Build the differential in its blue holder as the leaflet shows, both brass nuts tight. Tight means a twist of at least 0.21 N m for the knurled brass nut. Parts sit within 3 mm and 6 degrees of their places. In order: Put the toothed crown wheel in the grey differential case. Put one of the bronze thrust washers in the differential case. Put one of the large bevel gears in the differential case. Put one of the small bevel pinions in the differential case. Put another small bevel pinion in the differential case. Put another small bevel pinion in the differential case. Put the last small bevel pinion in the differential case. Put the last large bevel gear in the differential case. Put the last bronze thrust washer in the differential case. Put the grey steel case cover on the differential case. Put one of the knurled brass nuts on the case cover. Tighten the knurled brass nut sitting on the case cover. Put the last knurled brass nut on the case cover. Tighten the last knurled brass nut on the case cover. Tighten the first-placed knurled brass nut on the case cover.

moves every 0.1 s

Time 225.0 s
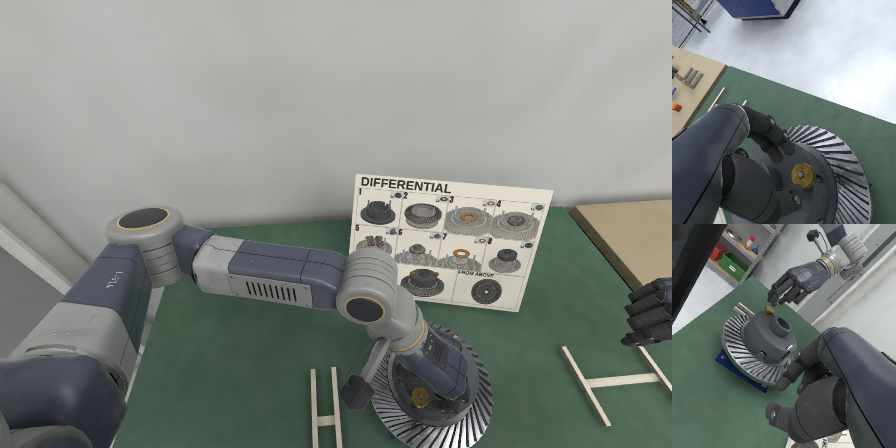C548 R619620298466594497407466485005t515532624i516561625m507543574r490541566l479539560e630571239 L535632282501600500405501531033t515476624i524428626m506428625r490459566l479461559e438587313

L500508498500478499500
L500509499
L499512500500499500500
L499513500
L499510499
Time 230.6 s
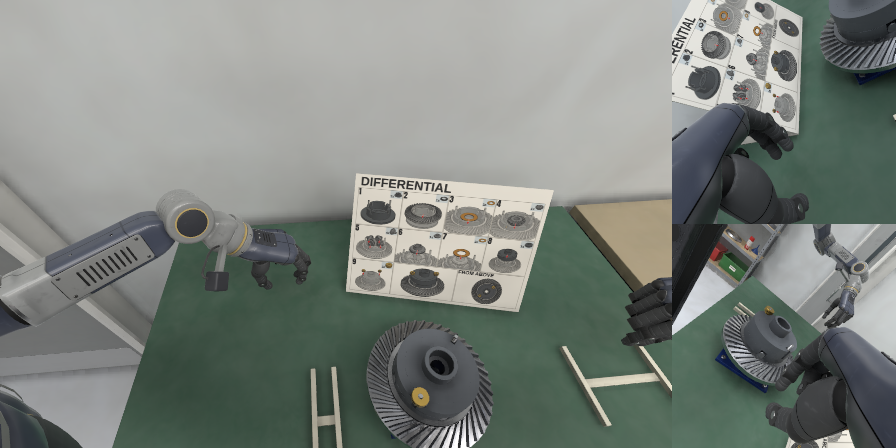C548 R619620298466594497407466485005t515532624i516561625m507543574r490541566l479539560e631571240 L473635333502600500408502462045t516483624i524423625m506424625r490460566l479461560e388586277

L457513536501473501500e493501485
L458513536501473501500e496500491
L458511535500472500500e498501494
L457511534500472500500e499502496
L458511535501473501500
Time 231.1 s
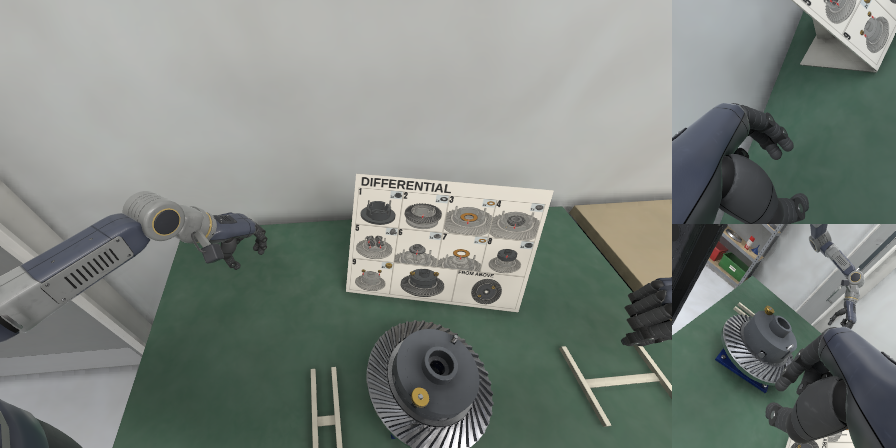C548 R619620298466594496407466485005t515532624i516561625m507543574r490541566l479539560e631571240 L450642353501600501439501421045t516483624i524423625m506424625r490460566l479461560e386587271

L460511535501473501500
L460511536501473500500
L459512536501473500500e507503512
L458512536500473500500
L458511536501473501500
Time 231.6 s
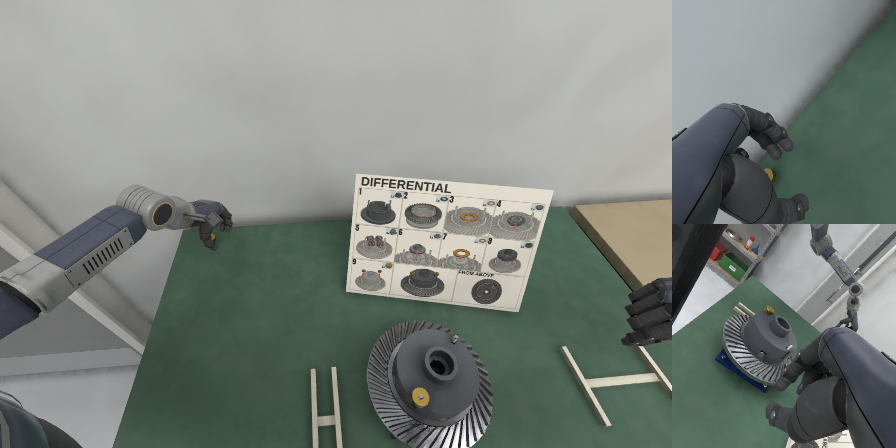C548 R619620298466594497407466485005t515532624i516561625m507543574r490541566l479539560e631571240 L427649372501600501486501401045t516483624i524423625m506424625r490460566l479461560e389589276

L460510534501473501500
L464509532501475501500e515499524
L471507525500481500500
L479503518500486500500
L489501509501492501500
